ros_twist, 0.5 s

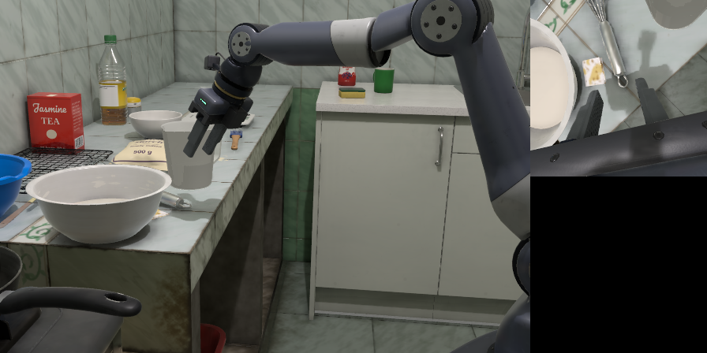R 649 220 1010, 44 22 -87, 28 -96 -10, 42. Camera -316 819 1283, 76 -59 -28, -61 -79 1

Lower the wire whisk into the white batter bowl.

twist: {linear: {x: 0.057, y: 0.028, z: -0.073}, angular: {x: 0.01, y: -0.03, z: 0.02}}
gripper: {position: 0.042}
